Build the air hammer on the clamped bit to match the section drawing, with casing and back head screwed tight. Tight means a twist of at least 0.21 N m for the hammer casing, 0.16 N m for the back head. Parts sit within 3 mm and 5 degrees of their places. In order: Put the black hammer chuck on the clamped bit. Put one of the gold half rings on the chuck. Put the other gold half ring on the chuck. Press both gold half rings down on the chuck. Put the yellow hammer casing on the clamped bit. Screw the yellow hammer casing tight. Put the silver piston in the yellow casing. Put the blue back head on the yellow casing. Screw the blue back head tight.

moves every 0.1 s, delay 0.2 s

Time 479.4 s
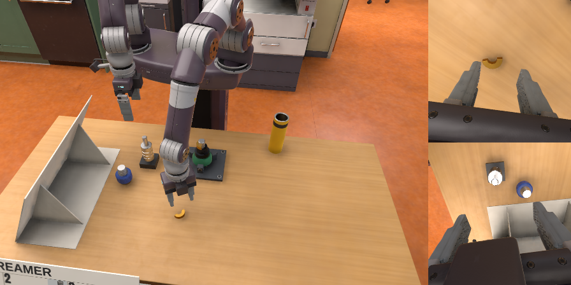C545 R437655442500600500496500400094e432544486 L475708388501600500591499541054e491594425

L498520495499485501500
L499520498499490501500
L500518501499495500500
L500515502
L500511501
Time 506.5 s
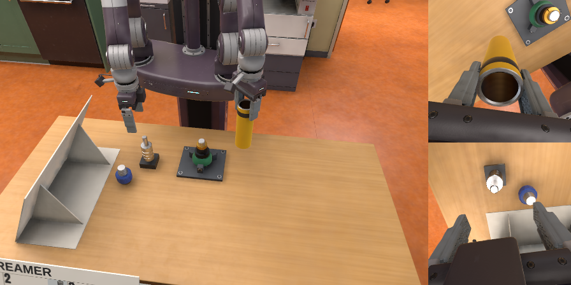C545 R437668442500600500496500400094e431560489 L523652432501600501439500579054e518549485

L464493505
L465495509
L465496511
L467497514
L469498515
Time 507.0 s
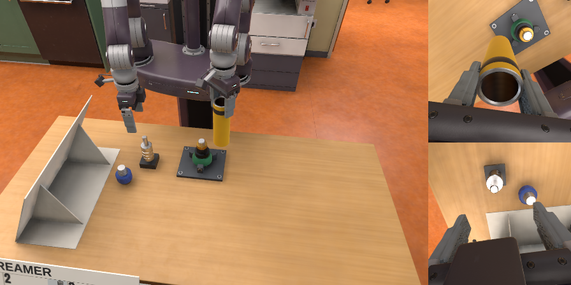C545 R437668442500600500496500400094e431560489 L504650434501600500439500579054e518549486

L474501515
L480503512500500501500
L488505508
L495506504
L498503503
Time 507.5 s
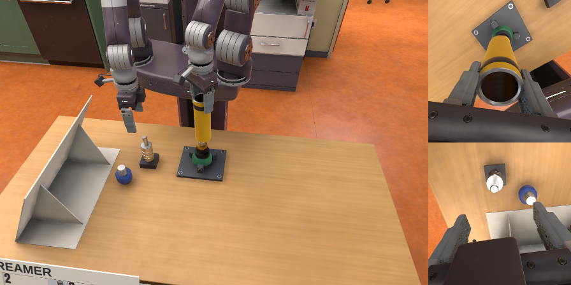C545 R437668442500600500496500400094e431560489 L491653441500600500439500579054e517549485

Le497497495
hold
hold
hold
hold
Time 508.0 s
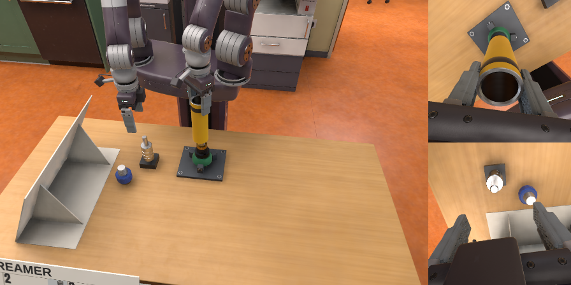C545 R437668442500600500496500400094e431560489 L490655442500600500439500579054e516549483

L500496501
L500497501
L501499501
L501500502
L501500502
L501500501
L501501501
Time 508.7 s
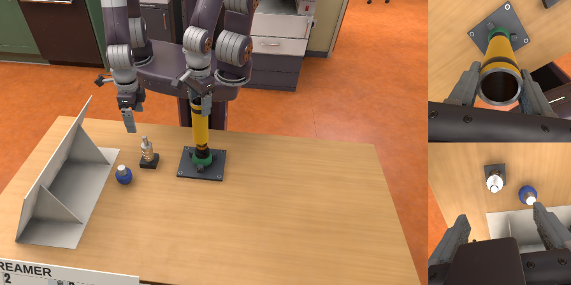C545 R437668442500600500496500400094e431560489 L491656442500600500439500579054e516549482

L501501502
L500501502
L500502501
L500502501
L501501501
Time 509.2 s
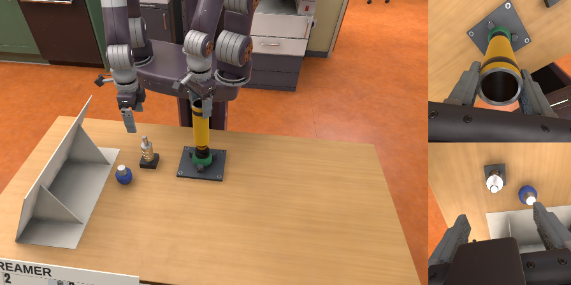C545 R437668442500600500496500400094e431560489 L491660442500600500439500579054e515549480

L500501501
L500502501
L500502501
L500501501
L500501501
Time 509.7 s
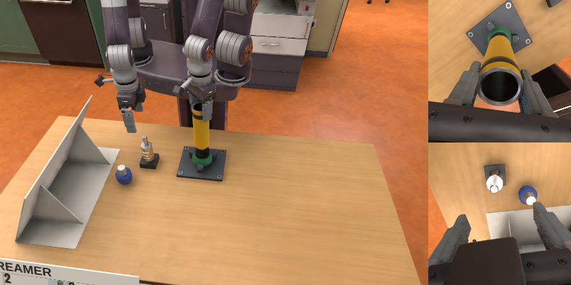C545 R437668442500600500496500400094e431560489 L491663442500600500439500579054e513550478

L500501501
L500501501
L500500501
L500500501
L500501501
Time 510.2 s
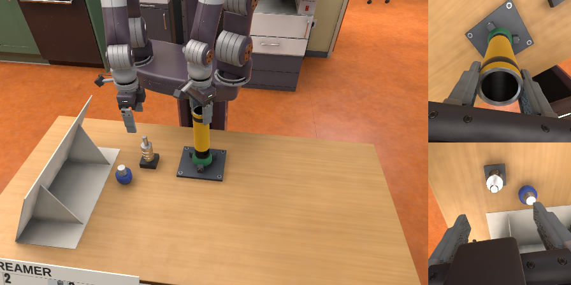C545 R437668442500600500496500400094e431560489 L491666442500600501439500579054e512551475

L500502501
L500496501
hold
hold
L500496500
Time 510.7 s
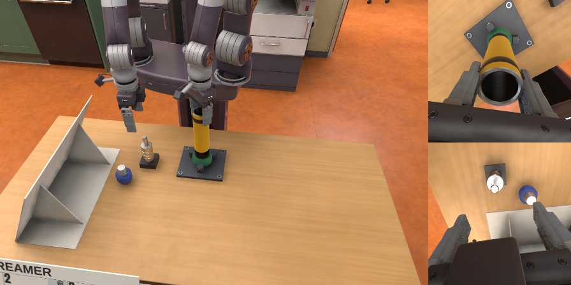C545 R437668442500600500496500400094e431560489 L491666442500600500439500579054e511551475

hold
hold
hold
L500497500
L500499501499500500500
L500500501
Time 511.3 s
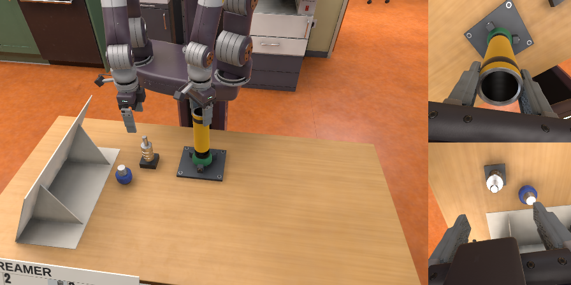C545 R437668442500600500496500400094e431560489 L491666442500600501439499579054e511551475

L500500501499501500500
L500500500499506500500
L500499500499512499500
L500499500499520499500
L500499500500525500500
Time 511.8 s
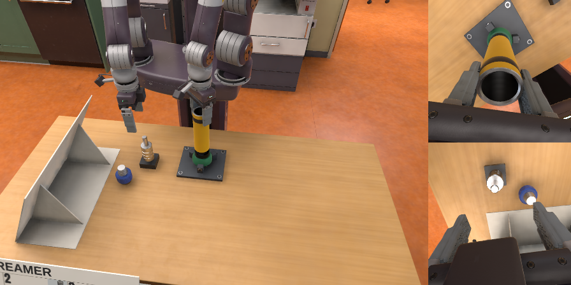C545 R437668442500600500496500400094e431560489 L491666442500600500446500584054e511551475

L500498500500522500500
L500498500499517499500
L500498500499514499500
L500499500499514500500
L500499500499514500500
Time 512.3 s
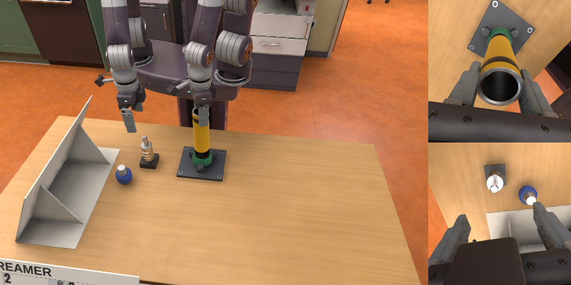C545 R437668442500600500496500400094e431560489 L491666442500600500479500598054e511551475

L500498500499517499500
L500498500499529499500
L500498501499541499500
L500499501499548500500
L500498500500550500500
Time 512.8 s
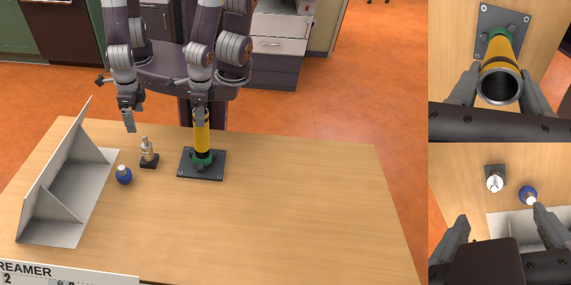C545 R437668442500600500496500400094e431560489 L491666442500600499534500594054e511551475

L500498500500550499500
L500498501499550499500
L500499501499550500500
L500499501500549500500
L500498501500549499500
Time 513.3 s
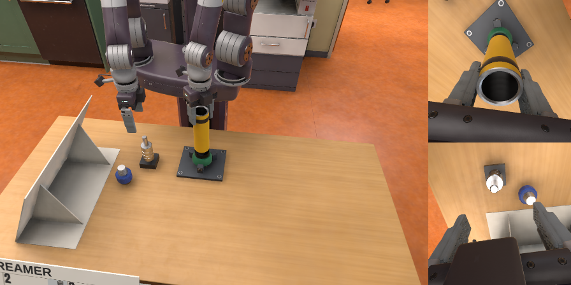C545 R437668442500600500496500400094e431560489 L491667442500600499592500538054e511551475

L501498501500550499500
L501498501500550499500
L501499501500550499500
L501499501500550499500
L501498501500550499500
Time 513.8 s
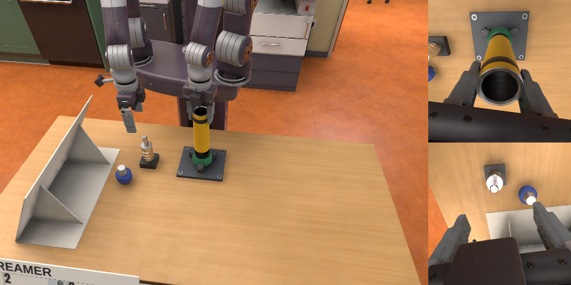C545 R437668442500600500496500400094e431560489 L491667442499600500587500450054e511551474

L501498501499550499500
L501499501499550499500
L501499501499549499500
L502498500499549499500
L502498500499550499500
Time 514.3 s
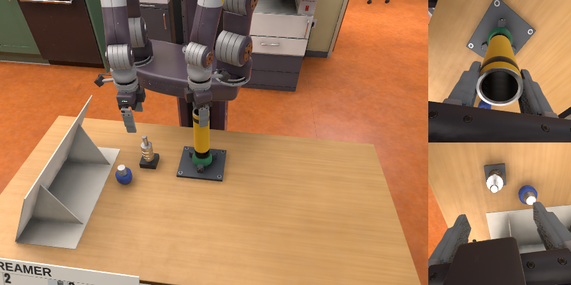C545 R437668442500600500496500400094e431560489 L491667442499600500514500401054e511551474

L501498500499550499500
L501499500499550499500
L501499500499550499500
L501498500499550499500
L501498500500549499500
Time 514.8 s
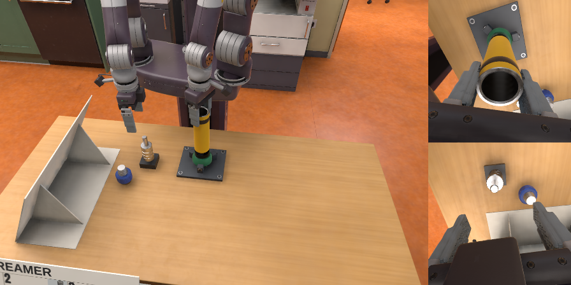C545 R437668442500600500496500400094e431560489 L491667442500600500423500436054e511551474

L501498500500549500500
L501498500500549500500
L501499500499543499500
L501499500499536499500
L501498500500527499500
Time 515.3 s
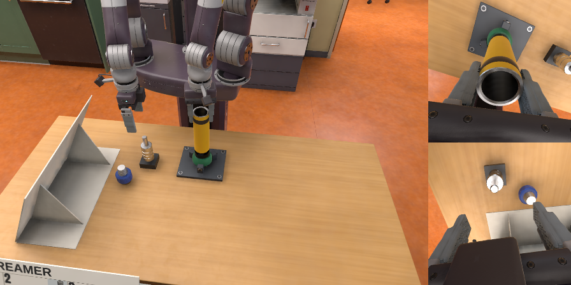C545 R437668442500600500496500400094e431560489 L491667442500600500401500515054e511551474

L501498499500519499500
L501498500500510499500
hold
hold
L500496501500500500500
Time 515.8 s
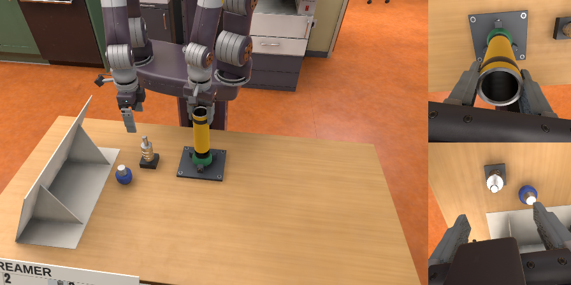C545 R437668442500600500496500400094e431560489 L491667442500600500407500538054e511551474

hold
hold
hold
L500499500500500500514
L500499500500500500512
hold
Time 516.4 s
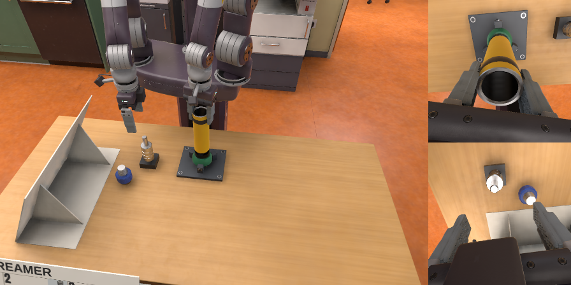C545 R437668442500600500496500400094e431560489 L491667442500600500408500538063e511551474

L500500501
L500500501500499500500
L501501501500493500500
L501502500500486499500
L500501500500476499500
L500500500500467500500
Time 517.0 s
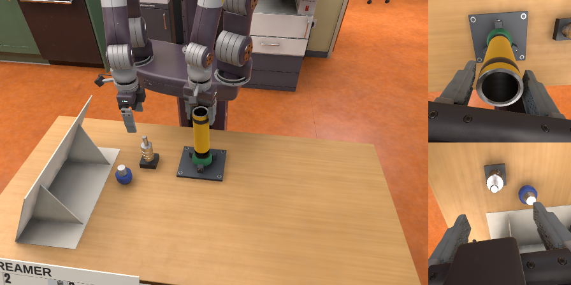C545 R437668442500600500496500400094e431560489 L491668442500600500404500529066e510551474

L500499501499457501500
L500499501499449500500
L500499501500445500500
L500500501500444500500
L500500500500444500500
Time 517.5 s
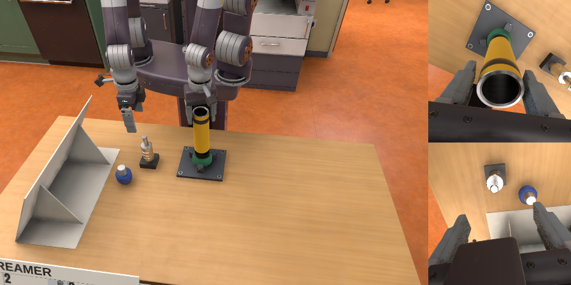C545 R437668442500600500496500400094e431560489 L491668442500600499408500460066e510551474

L500499500500444500500
L500499501500444501500
L500499501500444501500
L500499501500444500500
L500499500500444500500
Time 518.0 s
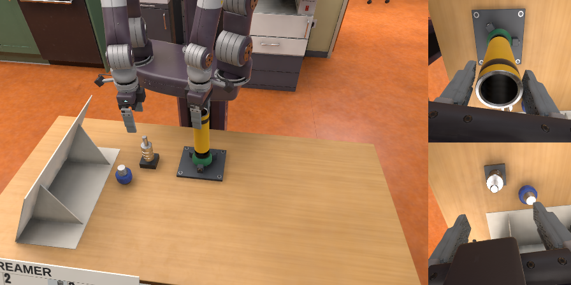C545 R437668442500600500496500400094e431560489 L491668442500600499497499400066e511551474

L500499500500444500500
L500499501500444500500
L500500501500444500500
L500500501500444501500
L500500500499444501500
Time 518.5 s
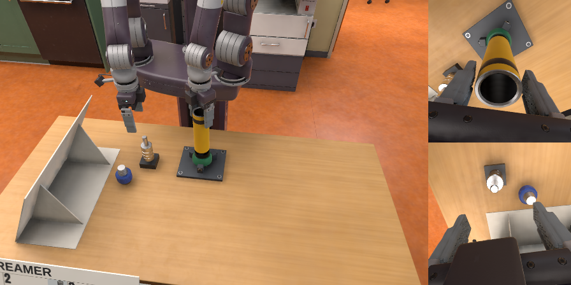C545 R437668442500600500496500400094e431560489 L491668442501600500578499437066e511551474

L500500501500444500500
L500500501500445500500
L500500501500444500500
L500499501500444501500
L500499501500444501500
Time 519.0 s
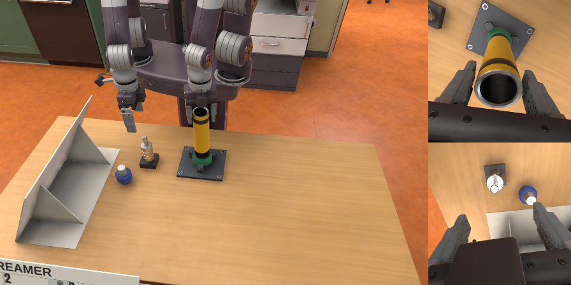C545 R437668442500600500496500400094e431560489 L491668442501600499594500534066e510552474

L500499500499444500500
L500499500499444500500
L500499501500444500500
L500499501500445501500
L499500500499450500500
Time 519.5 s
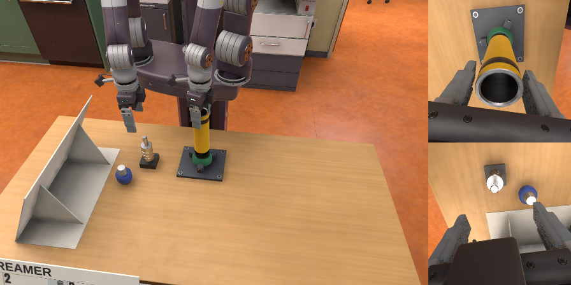C545 R437668442500600500496500400094e431560489 L491668442500600499520501598066e511552474

L499500500499457500500
L500499501500467500500
L500499501500476501500
L500499500500487500500
L500499500500495500500
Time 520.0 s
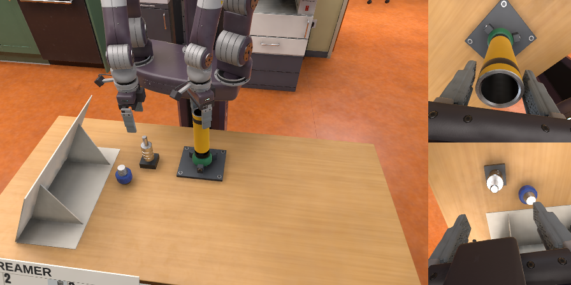C545 R437668442500600500496500400094e431560489 L491668442500600500445501584066e511552474

hold
L500500501500500500460
L500500501500501500460
L500500501500501500490
L501500500500500500490
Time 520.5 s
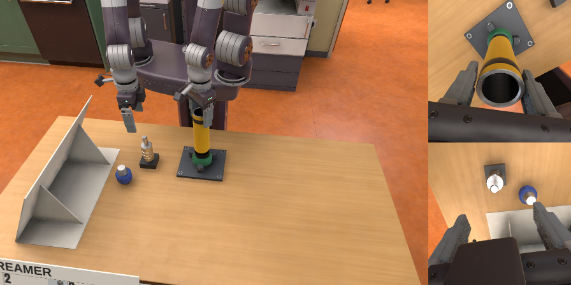C545 R437668442500600500496500400094e431560489 L491668442500600500438500579054e511552474

L501500500500500500490
hold
hold
L500500500499508500500
L500500500499517500500
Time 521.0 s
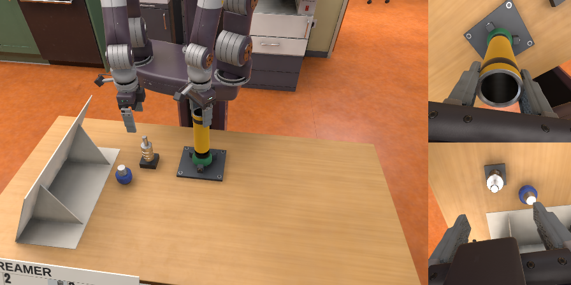C545 R437668442500600500496500400094e431560489 L491668442500600500439500579054e511552474

L500500500500526500500
L500500500500534499500
L501500500499544499500
L501500500499552500500
L501500500499555499500
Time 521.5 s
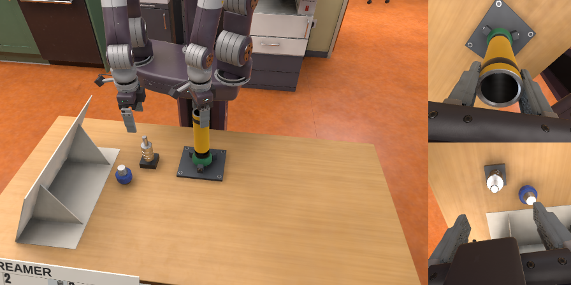C545 R437668442500600500496500400094e431560489 L491668442500600500478500598054e511552474

L500500500499555499500
L501500500499555499500
L501500501500555500500
L500500501500555500500
L500500501500555500500
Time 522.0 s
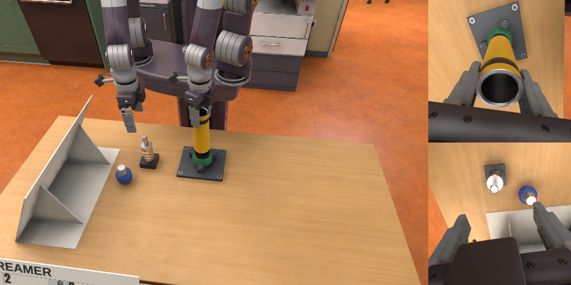C545 R437668442500600500496500400094e431560489 L491668442500600500571500571054e511552474

L501500501500555500500
L501500501500555499500
L501500501500556499500
L501500501500556499500
L501500501500555499500
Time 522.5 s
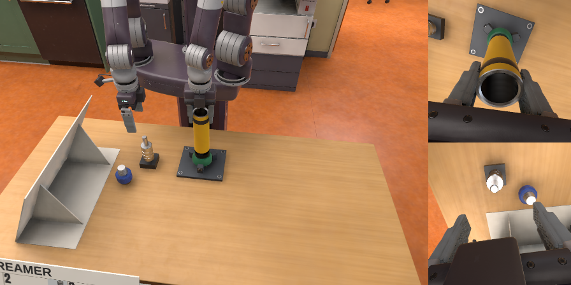C545 R437668442500600500496500400094e431560489 L491668442500600500597500477054e510552474

L501500501500555499500
L502500501499555499500
L502500501499555499500
L502500501500555499500
L502500501499556499500
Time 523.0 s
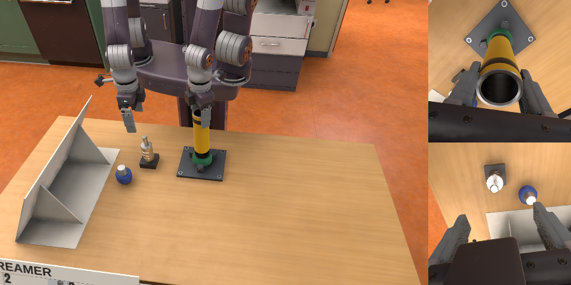C545 R437668442500600500496500400094e431560489 L491668442499600500532500405054e510552474

L502500501499556499500
L502500501499555499500
L501500500500555499500
L501500500500555499500
L501500500499555500500
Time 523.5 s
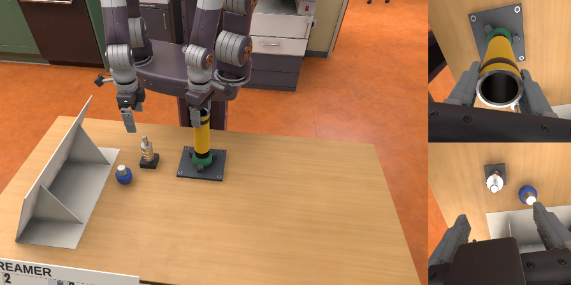C545 R437668442500600500496500400094e431560489 L491668442500600500436500423054e510552473

L501500500499554500500
L501500500500549499500
L501500500500541499500
L501499500500531500500
L501499500500522500500
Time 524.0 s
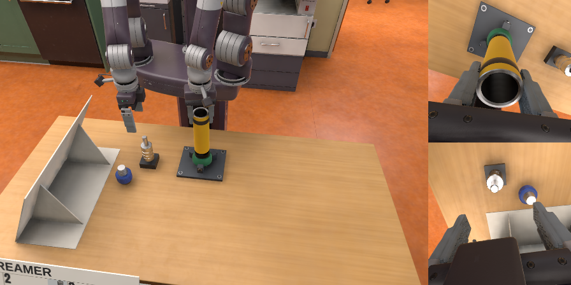C545 R437668442500600500496500400094e431560489 L491669442500600500400500507054e510552473

L501499500499511499500
L501499500499504499500
hold
hold
L501499500499499500514
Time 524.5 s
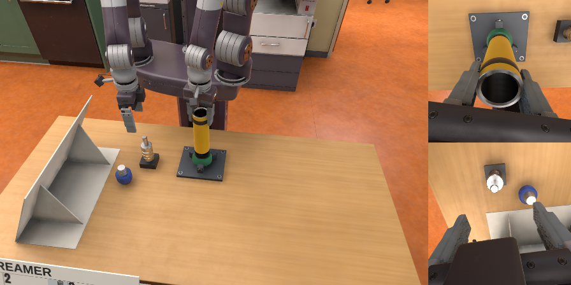C545 R437668442500600500496500400094e431560489 L491669442500600500406500534054e510552473

L501499500500499500512
L501500500500500499500
hold
L500499501499499500500
L500499501500492500500
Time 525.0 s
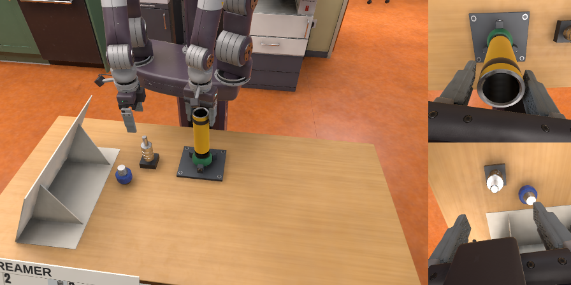C545 R437668442500600500496500400094e431560489 L491669442500600500406500534066e510552473

L500499500500484500500
L500499500500474500500
L500499500500465500500
L500499501500455500500
L500500501500448500500
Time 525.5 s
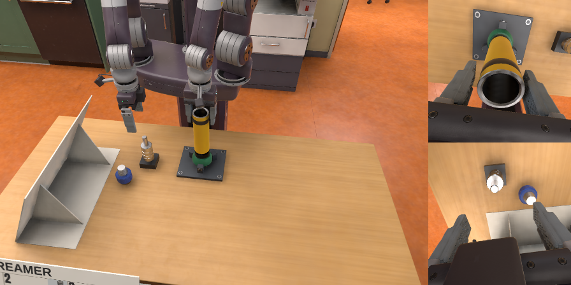C545 R437668442500600500496500400094e431560489 L491668442500600500400500506066e510552473

L500500501499445500500
L500499501499444500500
L499499501500444501500
L500499500500444501500
L500500500500444500500
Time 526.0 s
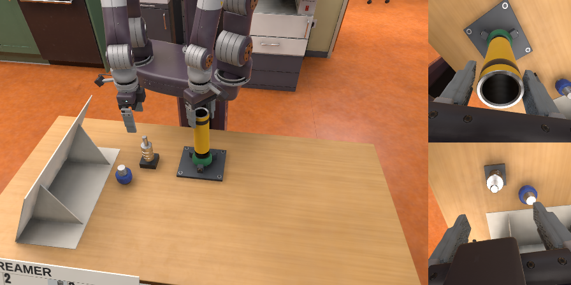C545 R437668442500600500496500400094e431560489 L491668442500600499438500421066e510552474

L500500500500444500500
L500499501500444500500
L500499501500444500500
L500499501500444501500
L500499501500444501500
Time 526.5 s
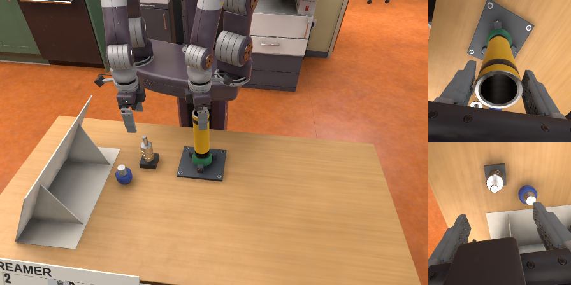C545 R437668442500600500496500400094e431560489 L491668442500600499535499406066e510552474

L499499501500444500500
L499499501500444500500
L500499500500444500500
L500500500500444501500
L500500501500444501500
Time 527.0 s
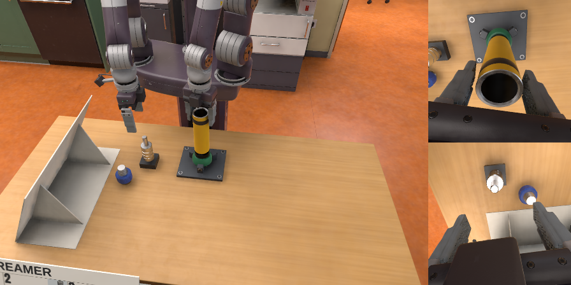C545 R437668442500600500496500400094e431560489 L491668442500600499598499482066e510552474

L500500501500444500500
L500500500500444500500
L500500500499444500500
L500499501499444500500
L500499501500444501500
